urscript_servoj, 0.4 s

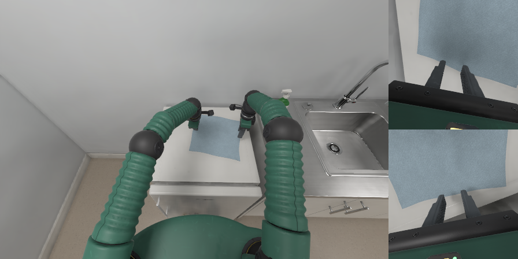R joints 14 63 7 59 -7 58 -81, 628 -305 54, 0 0 -100, 96 -28 0, 35. L joints -14 69 21 50 -29 44 -70, 693 -63 63, 32 -10 -94, -90 27 -34, 35. Torso joints 691. Camera 109 -7 819, 59 -4 -81, -7 -100 0
servoj([0.2432, 1.0989, 0.1152, 1.0291, -0.1214, 1.0175, -1.4126]) # right
rq_move(175) # right
servoj([-0.2509, 1.2107, 0.3668, 0.8719, -0.5069, 0.7757, -1.2225]) # left
rq_move(173) # left
set_torso([0.691])

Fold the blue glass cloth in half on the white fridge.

servoj([0.2304, 1.1576, 0.1119, 1.0320, -0.1263, 0.9556, -1.3982]) # right
servoj([-0.2565, 1.3033, 0.3667, 0.7870, -0.5031, 0.7989, -1.2523]) # left
